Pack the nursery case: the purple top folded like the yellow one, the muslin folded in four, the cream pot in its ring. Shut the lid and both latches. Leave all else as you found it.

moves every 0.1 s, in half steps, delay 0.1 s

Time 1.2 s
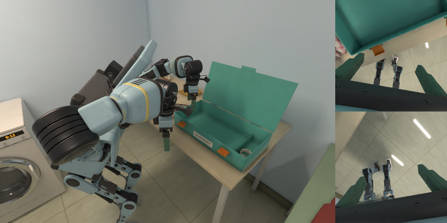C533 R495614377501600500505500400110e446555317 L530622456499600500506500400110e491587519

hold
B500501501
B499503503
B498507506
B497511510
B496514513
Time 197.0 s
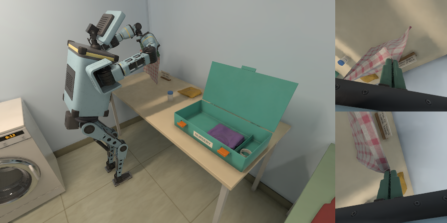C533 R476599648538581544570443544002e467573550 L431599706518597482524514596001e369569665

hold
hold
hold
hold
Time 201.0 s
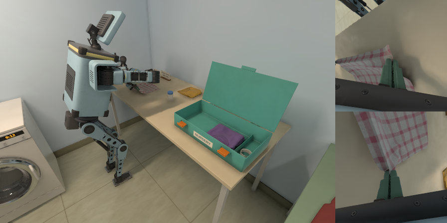C533 R424669606539581544570443543002e468615545 L377670667509583445486556582001e299604676

R445524454 L441524456496496499500
R442524454e471532520 L439524457497494500500
R445522457e469530521 L444522461497494500500
R468512473 L465512476
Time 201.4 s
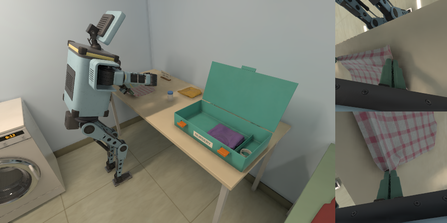C533 R410675596539581544570443543002e462622549 L363675656512581443483558579001e287600672

L488504493
hold
R502502501
hold
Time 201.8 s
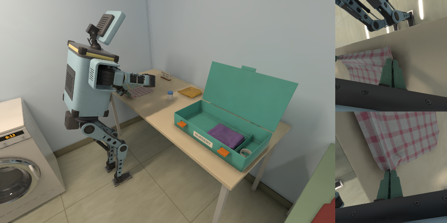C533 R408675594539581544570443543002e461623550 L362676655513581443482559579001e286600671

hold
hold
hold
R502512501 L502514501
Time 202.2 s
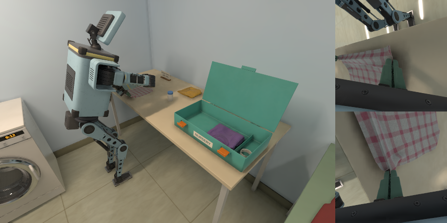C533 R408676594539581544570443543002e461623550 L362676655513581443482559579001e286600671

R503526503497498500500 L503526500
R503532503 L506530499
R503528503 L506528499
R502516501 L503518500
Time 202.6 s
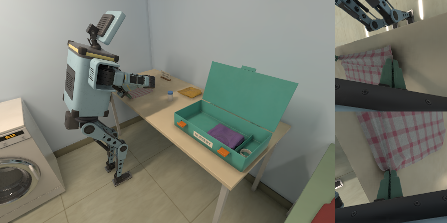C533 R409682595538581544570443544002e460625549 L363682655512581443482559579001e289602672

R500506500
hold
hold
R502500501500500500516 L500500500500500500516
hold
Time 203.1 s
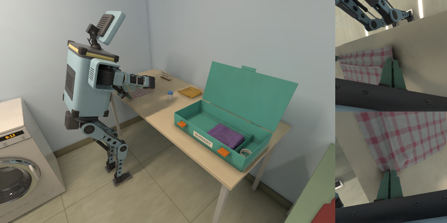C533 R409682595538581544570444544003e460626549 L363682655512581443482559579003e289603672

hold
hold
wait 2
R486482483 L481478513498504499500
R476464470502500501500 L465460526501508498500
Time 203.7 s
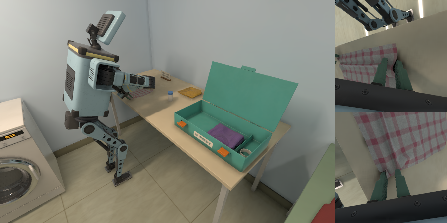C533 R408681594538581544570444544018e460626549 L361681656512581442484559579017e288602672

R484464476498500506500 L477462525508514499500
R499470492494500508500 L497472513516522500500
R509472502492498509500e519476493 L511474509518526500500
R510474503491498511500 L512474507518526500500
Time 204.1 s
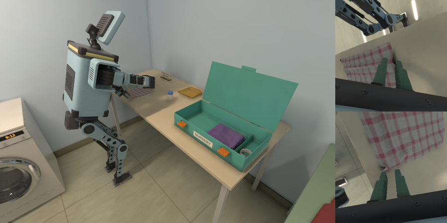C533 R406674591534584542572448546018e462623548 L359674660506585448494552585017e286599671

R509472502491498511500 L511474509520524498500
R507472501491498511500 L511474509520524498500
R507472504491498511500 L511474509518526500500
R507472504491498511500 L511474509518526500500
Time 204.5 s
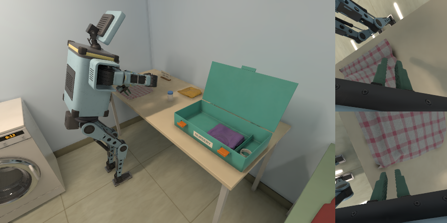C533 R408668591526589536575457550018e466619545 L361668661498592461512539591017e289599673

R509474502494498511500 L509474510521524499500
R509474502494498511500 L511474509518524500500
R512476505494500508500 L512476510513530497500
R514480509493502505500 L514480512507534495500e516494508
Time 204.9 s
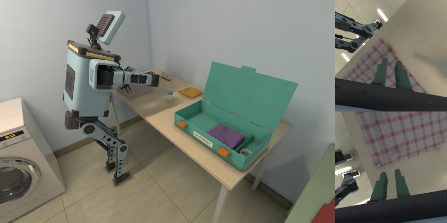C533 R410662592519593532577466554018e470616542 L364662664493597475530526592017e292599674

R514484512493504502500 L514482512502536494500
R515484510496504502500 L514482512501536496500
R514482509496504502500 L514482512501536496500
R515482510495504503500 L514480512502536494500
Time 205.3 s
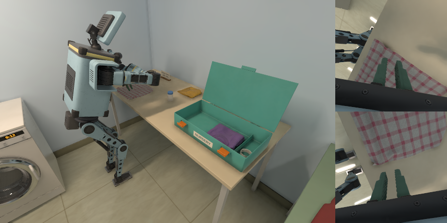C533 R413658594517595527580470553018e471614542 L367658666490597479555523580017e296598676

R515484510495502503500 L514480512502536494500
R515484510495502503500 L514482512502536494500
R515484510495504503500 L514482512502536494500
R515482510496504502500 L515480513502536494500
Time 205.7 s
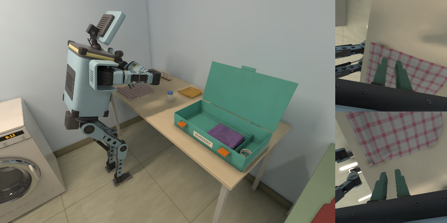C533 R417654596515596522582475552018e472611542 L370654669490598484578518560017e299598677

R516482508496504502500 L515480513502536494500
R515484507495502503500e504480498 L514482512502536494500
R515484510493502502500e504474501 L514482512504536495500
R515482510495504503500e504470501 L515480513504536495500
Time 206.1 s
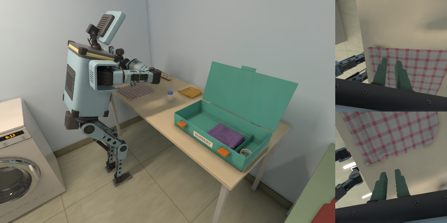C533 R419650598514597519583478551018e473607542 L373650671490599488591514539017e302597678

R514484509495504503500e506470499 L515482513502536494500
R515484510496502502500e504472501 L515482513502536494500
R515484510496502502500e504480501 L514482512502536494500
R515482510495504503500 L515480510501536496500
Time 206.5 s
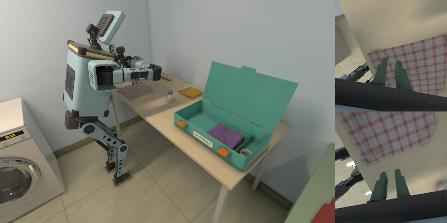C533 R423647600512598515585482550018e474601542 L377646674492599493599509512017e304597679

R514482509495504503500 L517480511502536494500
R514484509496502502500 L515482510502534494500
R509490505496502502500 L508490506503520497500
hold
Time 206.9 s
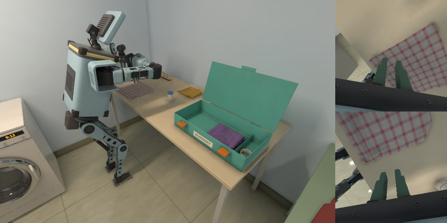C533 R426643602511599511586486549018e474600542 L380642676495600496599505487017e306596679

R500500500500500500500
L500500500500500500500
hold
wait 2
R506492505499502502500 L506492505501516498500
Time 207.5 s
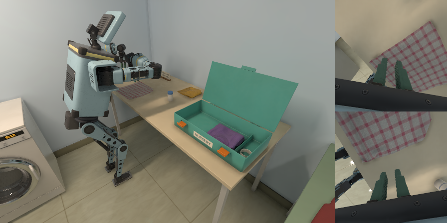C533 R426643602510599510586486548018e474600542 L380641677495600497599505484017e306596679

R512486507496502502500 L512484510501532496500
R515482510495502503500 L517480511502536494500e509488502
R515482510495504503500 L517480511502536494500
R515482510495504503500e500480503 L517480511502536494500
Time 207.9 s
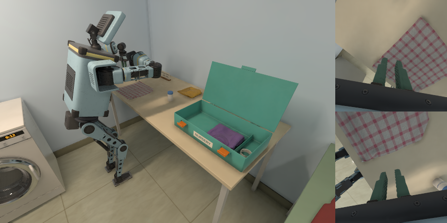C533 R429639604508599506588490547018e474597542 L383637679498600499592501461017e308594680

R514484509496502502500e500474503 L515484510501536496500
R512490507496502502500e499474502 L512488507501536498500
R511494506497502500500e499478502 L509494505500536500500
R508496506497502500500e499488502 L507498504502536501500
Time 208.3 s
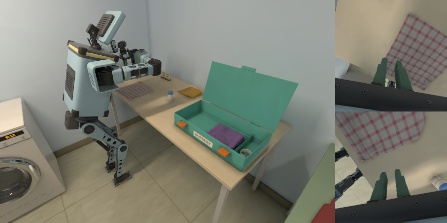C533 R432637605507600503589492546018e474592543 L386635681500600499578500437017e310594680

R506498505497502500500 L506500502502536501500
R508496506499502502500 L507498504500534500500
R508496506499502502500 L507498504499534502500
R508496506497502500500 L507498504500536503500
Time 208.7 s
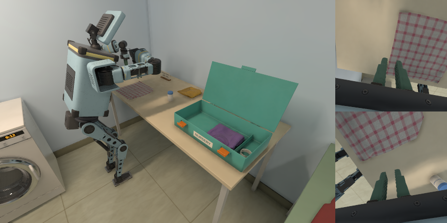C533 R433636607506600501589494545018e474592543 L387635681499600500558500419017e312594680

R508496506497502500500 L506498502500536503500
R506496505499502502500 L506498502500536503500
R506496505499502502500 L507498504500536500500
R508498506499502502500 L509498502500534500500
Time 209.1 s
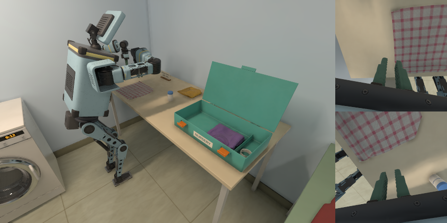C533 R435635608505600499590496543018e473591544 L389634682498600500530501405017e315594681

R508496506497502500500 L506498502500534503500
R508496506497502500500 L507498504500536503500
R508496506499502502500 L507498504500536503500
R509496505499502502500 L507498504500536503500
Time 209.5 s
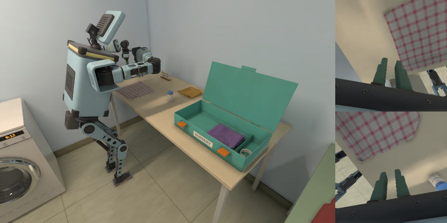C533 R436634609504600498591497542018e473591545 L390634683496600501506501400017e317594681

R509496505497502500500 L507498504500536500500
R506496505497502500500 L507498504500536500500
R506496505 L506498502500536503500e507492501
R508496506499502502500 L506498502500534503500
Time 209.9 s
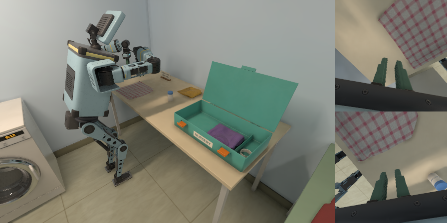C533 R438634610504600496591498541018e472590545 L392633683495600502478501402017e319594681

R508496506 L507498504500534500500
R508498506497502500500e499490502 L507500504500536500500
R508496506497502500500e497482503 L507498504500536503500
R508496506497502500500e497480503 L507498504500536503500
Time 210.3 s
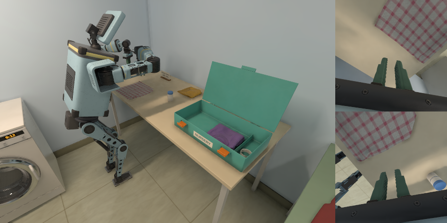C533 R440633612503600494592499539018e472588546 L393633684495600503453501412017e321593681

R506498505499502502500e499482502 L507498504499532502500
R503498503 L504498501500520500500
hold
hold
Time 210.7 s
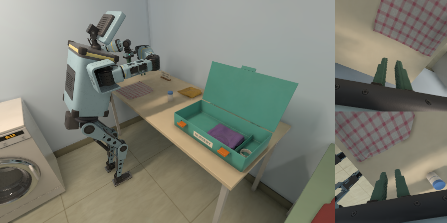C533 R441632612502600494592500538018e472586546 L395632684495600504439500421017e322593681

hold
R511508499505498504540 L523518488499502502516
R524514496511494506540 L547534474497506500500
R531516494512492507535 L559540466497508500500
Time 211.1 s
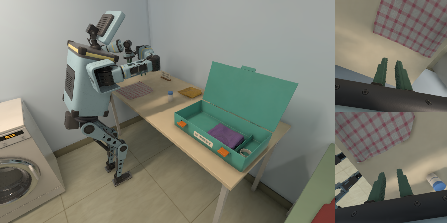C533 R443634612500600498591501540039e474588543 L399636682495600503438499422032e327595681

R528516495512492507500 L558538468498508499500
R525516495512494507500 L555538468498506499500e552510494
R524514496512494507500 L555538468498506499500
R525514495513492506500 L555538468497508500500
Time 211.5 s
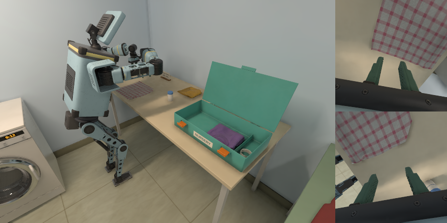C533 R450637611494599508589502546060e478591535 L414646674495600502433498426033e338598680

R526518493512492507500 L555540468497508500500
R527516496514492509500 L557536469498508499500
R527514496514492509500 L555538468498508499500
R525514495512494507500 L555538468498508499500
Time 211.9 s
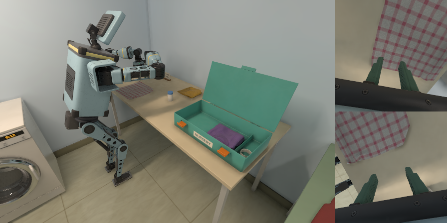C533 R455640610488598516586502551060e481596527 L424653667495600500429497430033e351603676

R525516495512494507500 L555536468498508499500
R525514495513494506500 L555538468497506500500
R526514493513492506500 L557538469496506499500
R526514493512492507500 L555538468497508497500e553512471
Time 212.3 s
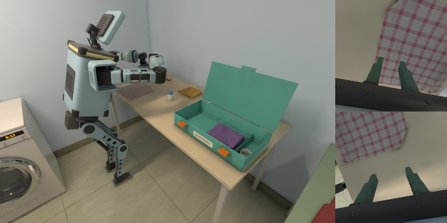C533 R461644609482595525583501556060e483601520 L437662660495600498425495434033e363607670

R525516495512494507500 L555538468498508499500
R527514496514494509500 L555536468498508499500
R525514495512494507500 L551540470498506499500
R515508497507496504500 L533548483498504499500
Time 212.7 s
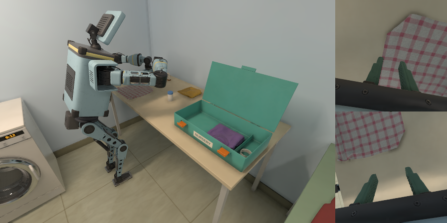C533 R466647607475591532580500560060e484606513 L449670653495600497422494438033e375610662

L511556496
L499562502
L499558502
L500536500
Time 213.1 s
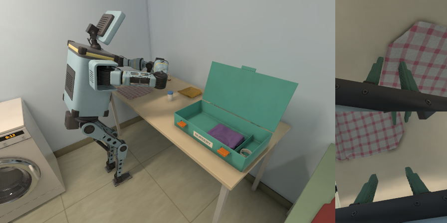C533 R467647608475591533580500561060e484606513 L450684653496600496421494439033e376617659

hold
L500500500
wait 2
L500502500
L500504500
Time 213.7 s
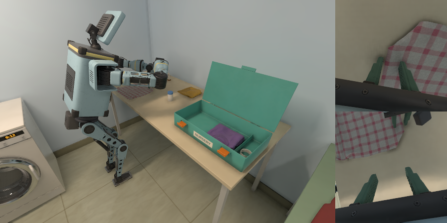C533 R467647607475591533580500561060e484606512 L450685653496600497421495439033e376617658

L500504500
L500504500
L500504500
L500504500
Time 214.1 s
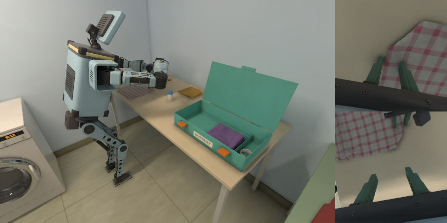C533 R467647607475591533580500561060e484606513 L450686653496600497421495439033e376618658

L500504500
hold
hold
L500500500500500500466
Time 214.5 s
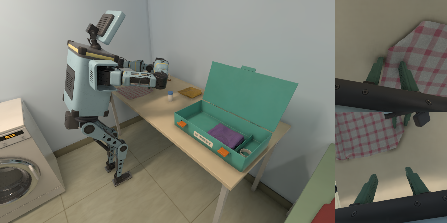C533 R467647607475591533580500561060e484606513 L450686653496600497421495439033e376618658

hold
hold
hold
L500504500
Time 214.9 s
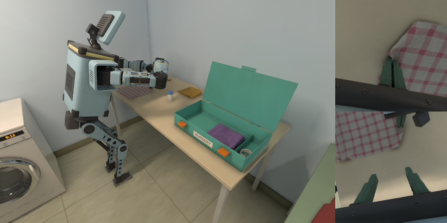C533 R467647607475591533580500561060e484606512 L450686653496600497421495439002e376618658

hold
L500506500
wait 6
L500504500
hold
hold
L495484496501500498500
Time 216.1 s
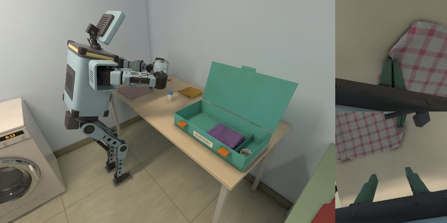C533 R467647607475591533580500561060e484606513 L450686653496600497421495439002e376618658

L491466492503500497500
L489456494503500497500
L488458493503500497500
L489458491503500497500
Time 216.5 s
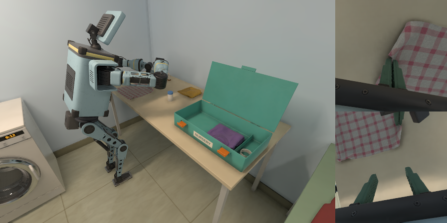C533 R467647607475591533580500561060e484606512 L448679651498600499421498439002e373615662

L489458491
L485458490501500498500
L481462489
L477464486
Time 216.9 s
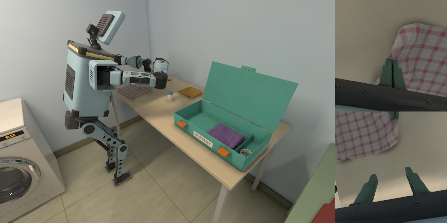C533 R467647607475591533580500561060e484606512 L445670649500600500421500439002e369612666

L477464486
L480464486
L479464488e490480512
L477464486e488478511
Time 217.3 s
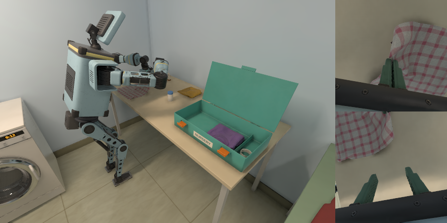C533 R467647607475591533580500561060e484606513 L440661646500600500421500439002e366609668

L479466488
L488480493
hold
hold
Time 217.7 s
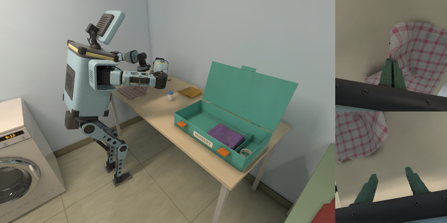C533 R467647607475591533580500561060e484606512 L437656644500600500421500439002e364606670

hold
hold
hold
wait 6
R506508518502488494500
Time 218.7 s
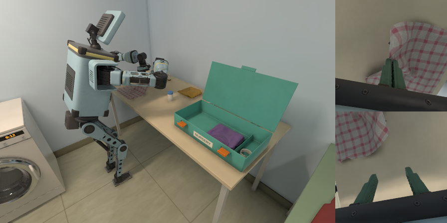C533 R467647608475591533579499562060e484606512 L437656644500600500421500439002e364606670

R511516537505476488500
R508520546506472487500
R510520545507472485500
R511520543507472485500
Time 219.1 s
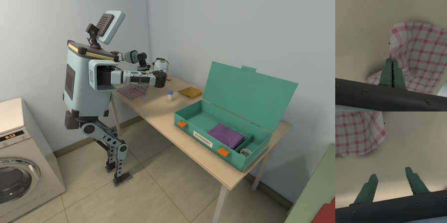C533 R469651616477592532565490575060e481607522 L437656644500600500421500439002e364606670

R511518543507472485500
R511518546507472485500
R511518546506472487500
R511518546506472487500
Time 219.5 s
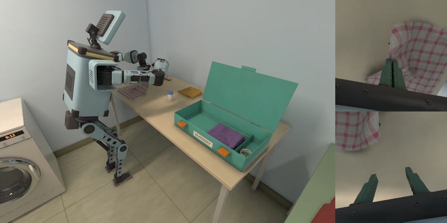C533 R472655626480593532546481587060e478608532 L437656644500600500421500439002e364606670

R513518544507474485500
R513518544507474485500
R511518543507472485500
R510518545507472485500
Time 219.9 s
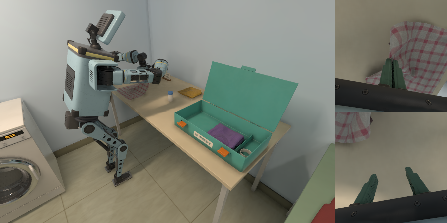C533 R475660637483593532521471593060e472608542 L437656644500600500421500439002e364606670

R511518546507472485500
R511518546507472485500
R511516543506476487500
R507510526505486491500
